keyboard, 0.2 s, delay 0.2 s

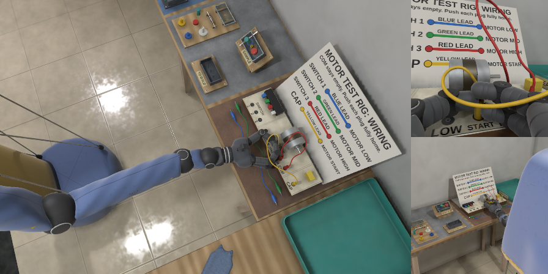R 268 1018 268, 99 4 16, 16 1 -99, 0, tips 0 -13 159, 15 -1 157, -15 13 160. Base. Camera 1081, 0 96 29, 100 0 0

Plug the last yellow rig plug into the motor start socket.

> d1 r8 w1 thumb 0 -5 3 index 0 6 3 middle 0 4 2
